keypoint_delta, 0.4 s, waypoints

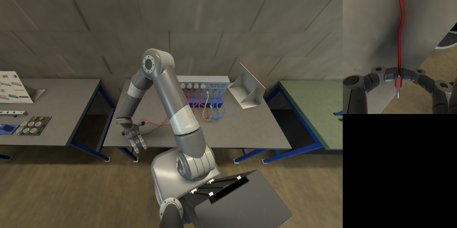R -273 857 340, 3 100 -5, 50 -5 -87, 0, tips 0 -14 158, 30 116 164, 0 9 161, -30 116 164. Base. Head -24 56. Camera 1699, 0 83 55, 100 0 0

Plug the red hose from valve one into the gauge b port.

R541466535503499504490501509t500504498i500500500m500494497r500502498
